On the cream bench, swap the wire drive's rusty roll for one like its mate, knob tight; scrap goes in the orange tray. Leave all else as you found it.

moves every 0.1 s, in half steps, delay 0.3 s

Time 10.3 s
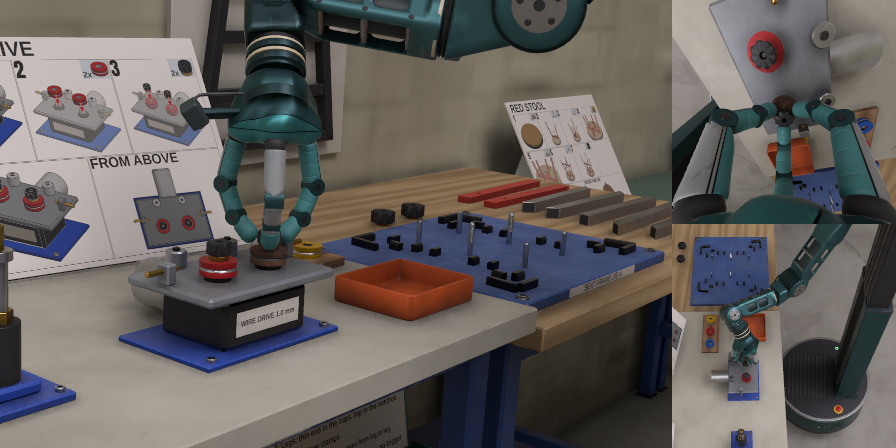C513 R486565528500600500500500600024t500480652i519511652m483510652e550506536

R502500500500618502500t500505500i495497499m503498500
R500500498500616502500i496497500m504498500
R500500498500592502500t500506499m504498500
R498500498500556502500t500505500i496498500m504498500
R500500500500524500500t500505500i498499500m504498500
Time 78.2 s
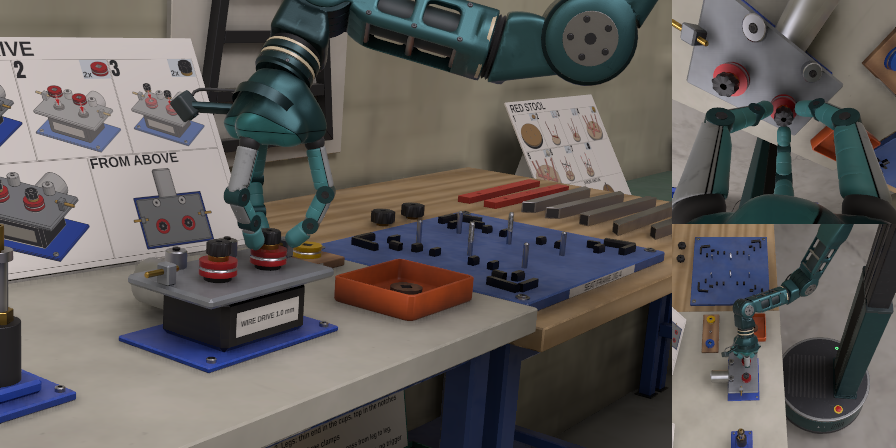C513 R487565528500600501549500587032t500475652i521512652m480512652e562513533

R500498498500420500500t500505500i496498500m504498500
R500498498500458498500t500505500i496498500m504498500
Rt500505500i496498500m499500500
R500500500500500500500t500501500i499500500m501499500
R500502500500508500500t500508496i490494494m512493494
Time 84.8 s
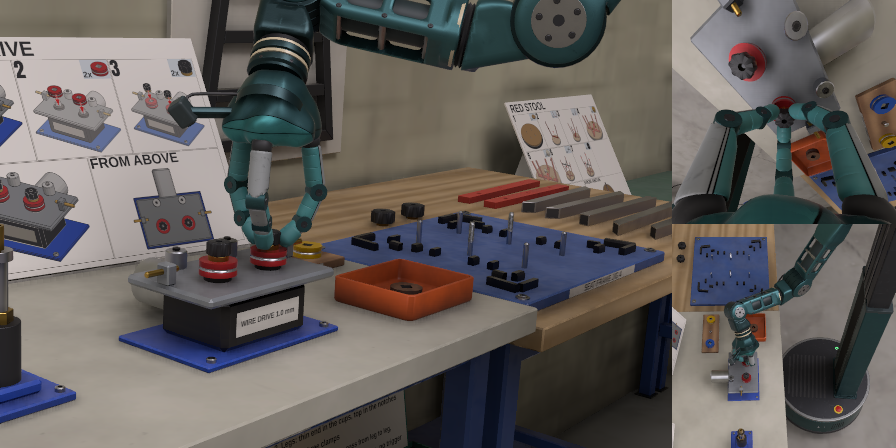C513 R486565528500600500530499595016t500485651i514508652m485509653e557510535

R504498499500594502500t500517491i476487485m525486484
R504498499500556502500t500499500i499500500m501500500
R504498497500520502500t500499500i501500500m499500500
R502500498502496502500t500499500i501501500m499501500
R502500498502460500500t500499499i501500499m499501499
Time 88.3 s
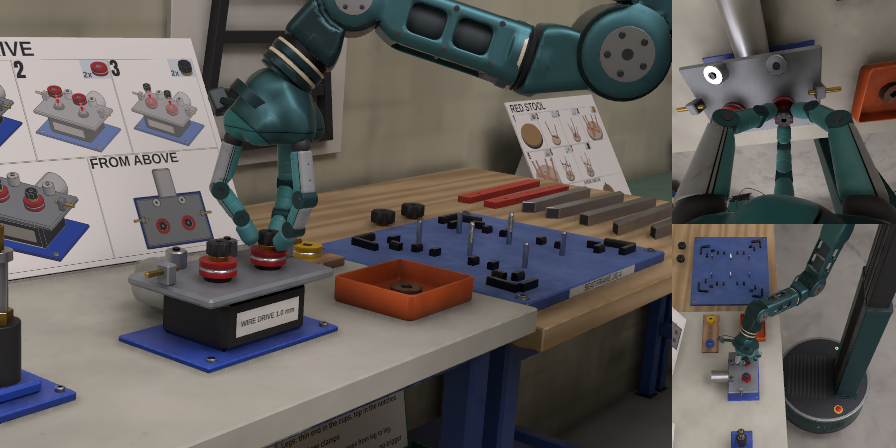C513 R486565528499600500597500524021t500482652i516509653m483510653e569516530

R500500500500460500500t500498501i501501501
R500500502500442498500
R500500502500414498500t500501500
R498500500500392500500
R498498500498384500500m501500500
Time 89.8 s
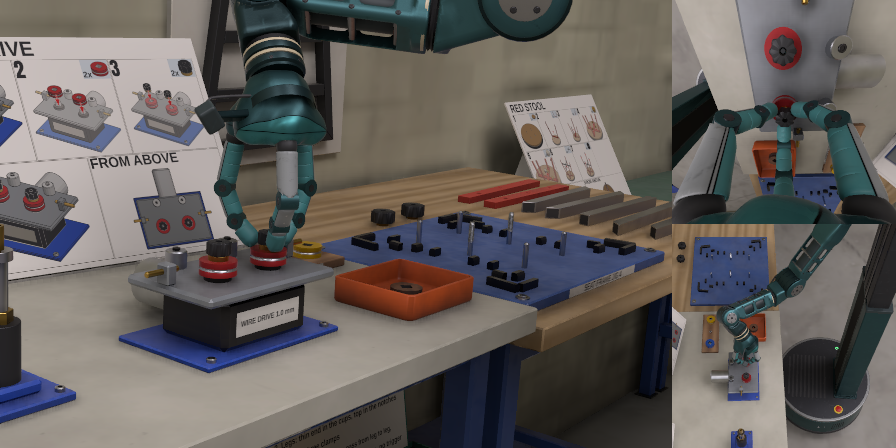C513 R487565528500600499467501594020t500482653i517510654m484509653e546503536

R502498502500618500500t500534474i457475456
R502498502500620500500t500533475i457476457m544475455
R504498501500620502500m544475456
R502498500500486500500i457476457
Rt500537474i458476458m541477459
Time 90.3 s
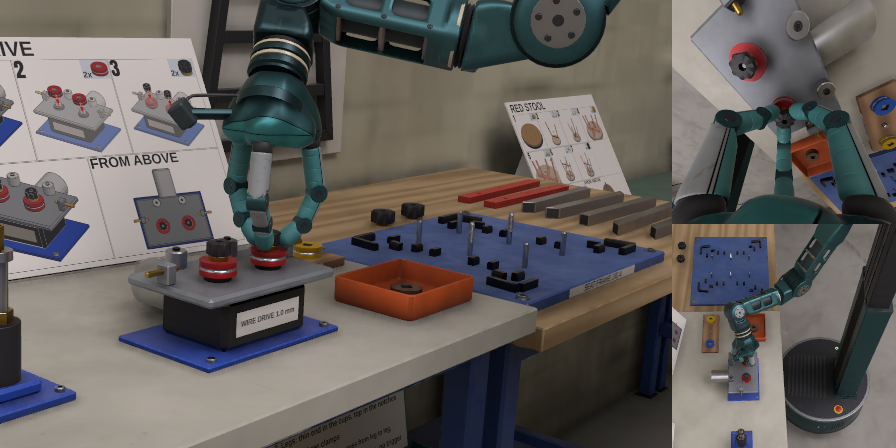C513 R486565528500600500529499596015t500486651i514508652m485509652e557510535

R493500497t500538473m539478460
hold
hold
R500500498500500500500
R500500498
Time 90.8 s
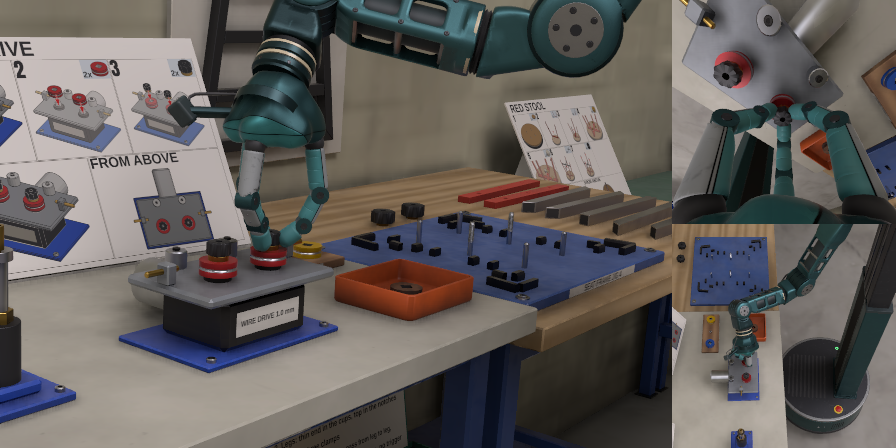C513 R487565528501600500543499590015t500482652i513508652m488507651e559511534

hold
hold
R500500500500500500500i459476459m539477461
hold
hold
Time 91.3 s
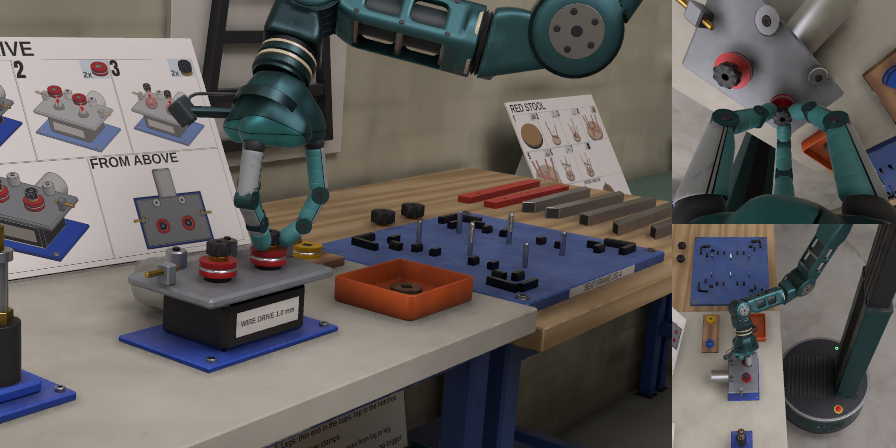C513 R487565528501600500544499590015t500482652i513508652m488507651e559511534

Ri460475459m538476461
Ri460475459m538476461
R500500498t500521489i476485484m523486484
R497500496502496500500t500501500i499500500m501500500
R495500495t500499500i501500500m499500500
R495500497500496502500t500499500i501501500m499500500
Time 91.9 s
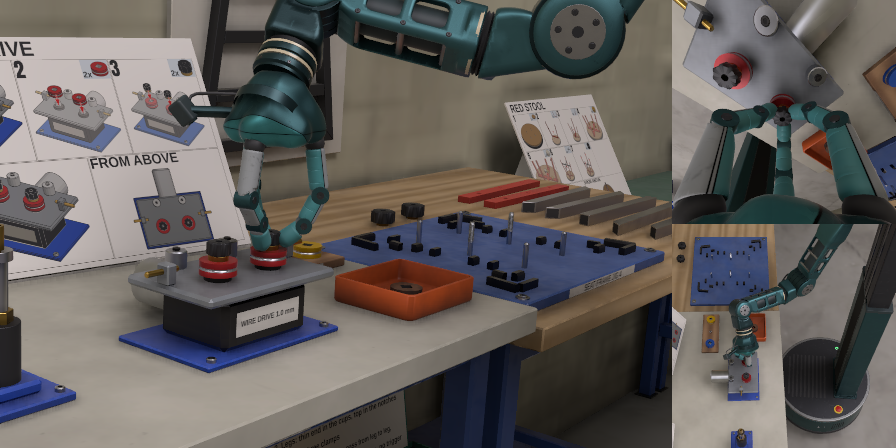C513 R487565528501600500545500589015t500482652i513508652m488507651e560511534

Rt500498499i501500499m500500499
R498500498500498500500t500497500i501500499m500500499
Rt500491500i508505499m491505499
Rt500493500i510506499m489506499
Rt500496500i508505500m489506499
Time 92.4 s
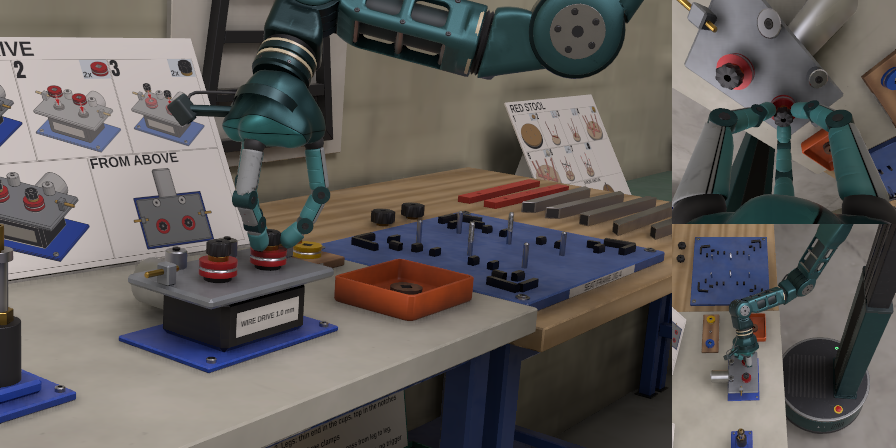C513 R487565528500600500544499590022t500479652i517510653m485509652e559511534

R500492500i503502501m496503501
R500476500t500500501
R504456501t500492501i505503501m495503501
R510438500500500502500t500487500i510506500m490506500
R524430499t500486500i512507500m489507500
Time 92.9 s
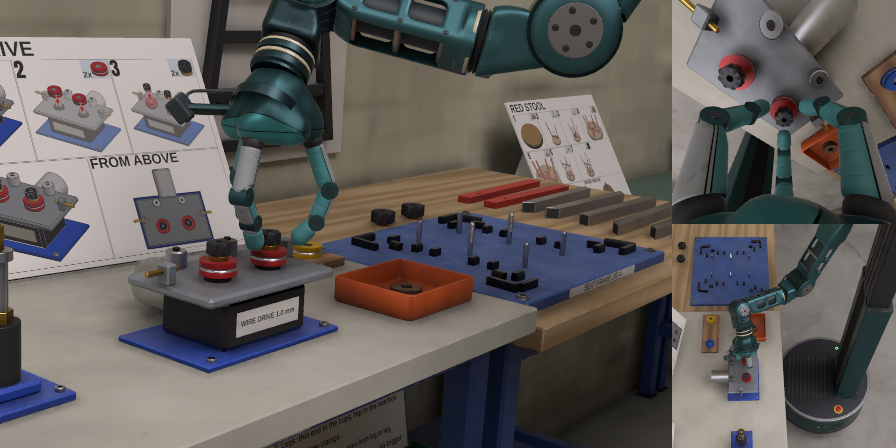C513 R486564528501600501543499590041t500472652i525515652m474515652e559511534

R541430500
R547444502
R541460502500500500500
R526478499
hold
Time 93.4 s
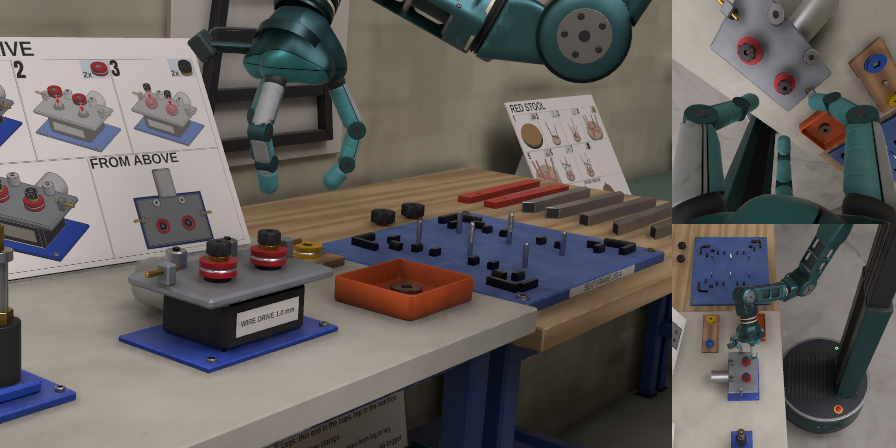C513 R492548528499600501543500590068t500458653i537521653m464521652e561512534

hold
R498500500
hold
hold
hold
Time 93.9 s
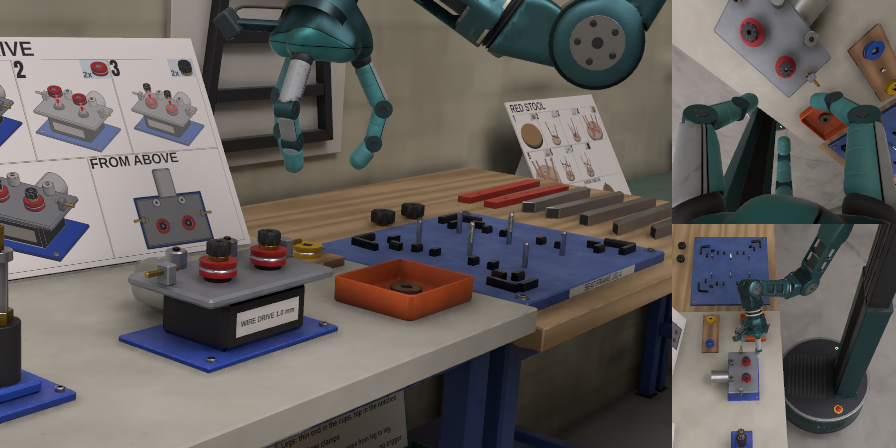C513 R497544528499600501543500590069t500457653i537522653m463521652e564514534

hold
hold
hold
hold
hold
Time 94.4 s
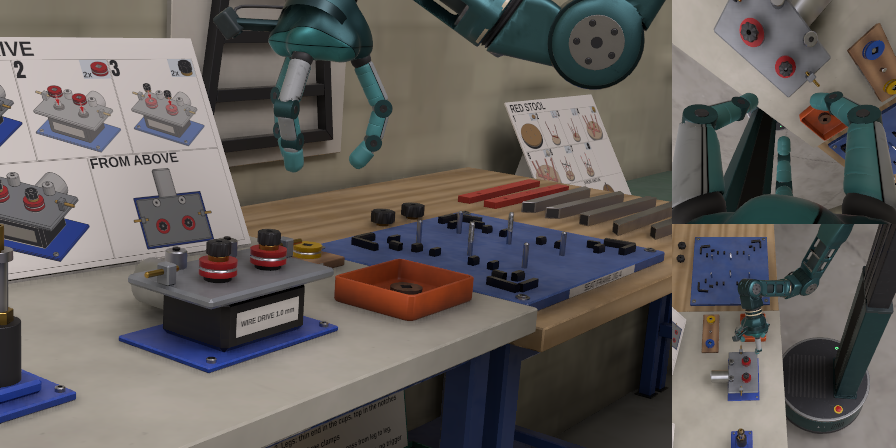C513 R497544528499600501543500590069t500457653i537522653m463521652e564513534

hold
hold
hold
hold
hold
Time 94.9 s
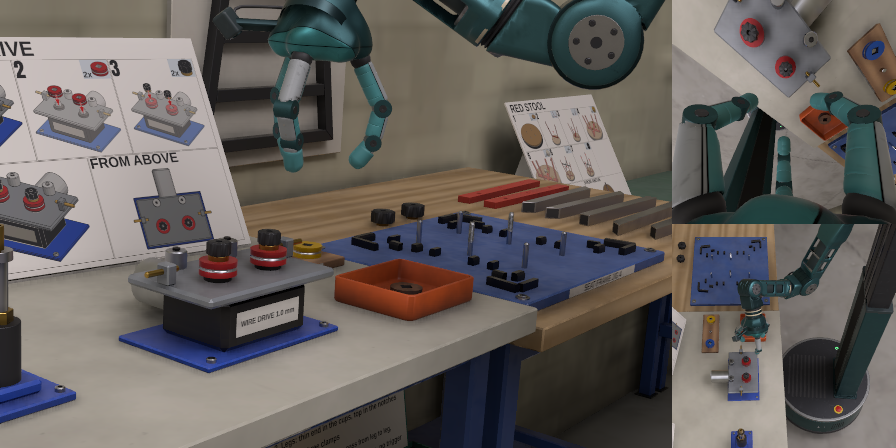C513 R497544528499600501543500590069t500457653i537522653m463521652e564513534

done
